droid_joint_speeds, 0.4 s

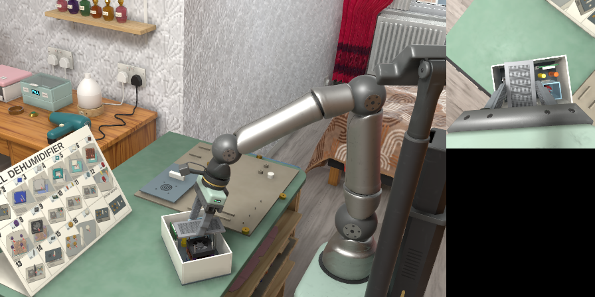R joints -4 1 33 117 4 44 -11, 394 279 133, 22 23 -95, 71 -70 -1, 63. Torso joints 291. Base. Camera -121 1188 921, 39 -79 -47, -88 -47 5

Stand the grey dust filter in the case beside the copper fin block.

[-0.05, 0.00, 0.05, 0.06, -0.01, -0.11, 0.00, 0.50, 0.000, 0.000, 0.000, 0.000]
